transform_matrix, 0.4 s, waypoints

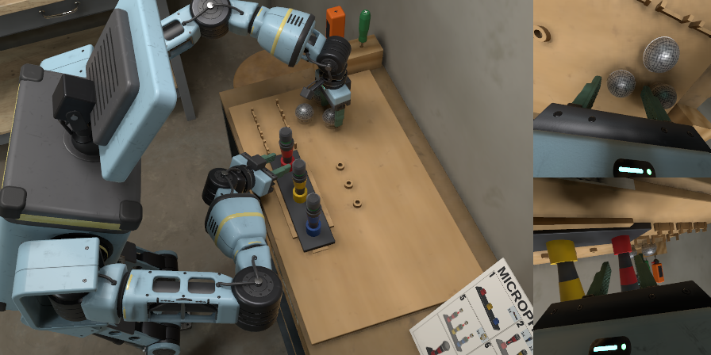R 478 120 78, 69 55 -46, -63 78 -1, 42. L 641 278 62, 0 0 -100, -29 96 0, 70. Base. Camera 430 -739 1291, 1 56 -83, 99 -11 -6
right matrix: -0.350 -0.629 0.694 0.478 -0.298 0.777 0.554 0.120 -0.888 -0.013 -0.460 0.078; gripper: 0.042
left matrix: -0.957 -0.289 0.001 0.641 -0.289 0.957 0.002 0.278 -0.001 0.002 -1.000 0.062; gripper: 0.070
base: 0.000 0.000 0.000

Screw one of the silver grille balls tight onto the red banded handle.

right matrix: -0.349 -0.630 0.694 0.502 -0.298 0.777 0.555 0.141 -0.889 -0.013 -0.458 0.076
left matrix: -0.957 -0.289 0.002 0.641 -0.289 0.957 0.003 0.279 -0.003 0.002 -1.000 0.042
